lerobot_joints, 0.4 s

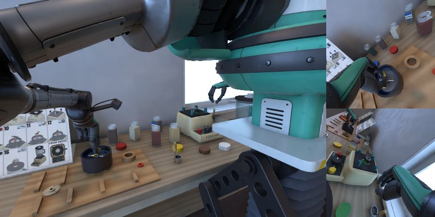R joints -61 139 14 77 -148 -45 -119, 539 -271 150, 12 24 -96, 42 87 26, 10, tips 15 35 124, 21 59 125, 4 60 125, -12 60 122, -27 62 109. L joints -46 60 28 120 53 -44 13, 360 403 79, 0 0 -100, -100 9 0, 3, tips 15 -34 124, 16 -59 125, 7 -45 63, -10 -43 56, -22 -42 51. Torso joints 338. Base. Camera -214 372 343, 90 -37 -24, -38 -92 -3
{"right_j1.pos": -61.3, "right_j2.pos": 139.3, "right_j3.pos": 14.2, "right_j4.pos": 77.3, "right_j5.pos": -148.0, "right_j6.pos": -45.2, "right_j7.pos": -119.3, "right_grip.pos": 10, "right_thumb_x.pos": 15.2, "right_thumb_y.pos": 34.7, "right_thumb_z.pos": 124.4, "right_index_x.pos": 20.8, "right_index_y.pos": 59.0, "right_index_z.pos": 125.3, "right_middle_x.pos": 3.8, "right_middle_y.pos": 59.6, "right_middle_z.pos": 125.3, "right_ring_x.pos": -12.3, "right_ring_y.pos": 59.8, "right_ring_z.pos": 122.0, "right_little_x.pos": -27.2, "right_little_y.pos": 61.6, "right_little_z.pos": 109.2, "left_j1.pos": -45.9, "left_j2.pos": 60.4, "left_j3.pos": 27.6, "left_j4.pos": 120.5, "left_j5.pos": 52.6, "left_j6.pos": -43.6, "left_j7.pos": 13.5, "left_grip.pos": 3, "left_thumb_x.pos": 14.7, "left_thumb_y.pos": -33.5, "left_thumb_z.pos": 123.7, "left_index_x.pos": 15.7, "left_index_y.pos": -59.1, "left_index_z.pos": 124.9, "left_middle_x.pos": 6.9, "left_middle_y.pos": -44.7, "left_middle_z.pos": 63.1, "left_ring_x.pos": -9.9, "left_ring_y.pos": -43.3, "left_ring_z.pos": 55.6, "left_little_x.pos": -21.7, "left_little_y.pos": -41.6, "left_little_z.pos": 50.8, "t1.pos": 337.8, "forward.pos": 0.0, "left.pos": 0.0, "turn_left.pos": 0.0}

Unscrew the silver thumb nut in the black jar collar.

{"right_j1.pos": -61.3, "right_j2.pos": 139.3, "right_j3.pos": 14.2, "right_j4.pos": 77.2, "right_j5.pos": -148.0, "right_j6.pos": -45.3, "right_j7.pos": -119.3, "right_grip.pos": 10, "right_thumb_x.pos": 15.1, "right_thumb_y.pos": 34.7, "right_thumb_z.pos": 124.5, "right_index_x.pos": 20.8, "right_index_y.pos": 59.1, "right_index_z.pos": 125.0, "right_middle_x.pos": 3.8, "right_middle_y.pos": 59.4, "right_middle_z.pos": 125.0, "right_ring_x.pos": -12.4, "right_ring_y.pos": 59.8, "right_ring_z.pos": 122.1, "right_little_x.pos": -27.3, "right_little_y.pos": 61.5, "right_little_z.pos": 109.2, "left_j1.pos": -39.3, "left_j2.pos": 54.2, "left_j3.pos": 22.3, "left_j4.pos": 124.2, "left_j5.pos": 35.0, "left_j6.pos": -53.4, "left_j7.pos": 34.1, "left_grip.pos": 0, "left_thumb_x.pos": 16.2, "left_thumb_y.pos": -45.8, "left_thumb_z.pos": 119.6, "left_index_x.pos": 17.4, "left_index_y.pos": -46.9, "left_index_z.pos": 120.5, "left_middle_x.pos": 6.8, "left_middle_y.pos": -44.8, "left_middle_z.pos": 63.2, "left_ring_x.pos": -9.9, "left_ring_y.pos": -42.8, "left_ring_z.pos": 55.7, "left_little_x.pos": -21.2, "left_little_y.pos": -41.1, "left_little_z.pos": 51.2, "t1.pos": 337.7, "forward.pos": 0.0, "left.pos": 0.0, "turn_left.pos": 0.0}
